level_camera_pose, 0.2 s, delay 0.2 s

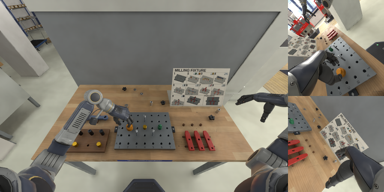R 538 437 317, 0 100 0, -43 0 90, 96, tips 15 -12 123, 21 106 124, 4 106 125, -13 107 122, -28 104 102. L -115 549 307, 1 100 1, -100 1 7, 36, tips 15 -21 124, 24 -72 126, 7 -72 126, -10 -40 66, -22 -40 59. Base. Head 0 46. Camera 1531, 0 72 70, 100 0 0
R635609329500600500457500590096t500500500i500500500m500500500r500500500l500500500 L471637327501600501400501507036t500500500i500500500m500500500r500500500l500500500 B500500500 E500500

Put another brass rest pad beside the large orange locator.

L448640320500600500402500480036
